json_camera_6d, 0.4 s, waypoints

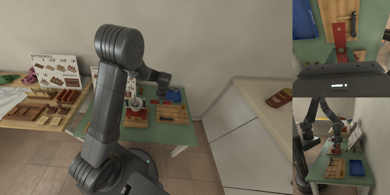R 113 31 760, 0 63 77, -8 77 -63, 33. Base. Head -61 50. Camera 775, 0 -64 -77
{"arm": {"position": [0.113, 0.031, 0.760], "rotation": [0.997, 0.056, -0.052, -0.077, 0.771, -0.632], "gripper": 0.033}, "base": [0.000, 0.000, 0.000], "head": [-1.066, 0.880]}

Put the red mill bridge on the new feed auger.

{"arm": {"position": [0.013, -0.052, 0.687], "rotation": [0.997, 0.059, -0.048, -0.076, 0.770, -0.633], "gripper": 0.023}, "base": [0.000, 0.000, 0.000], "head": [-1.066, 0.880]}
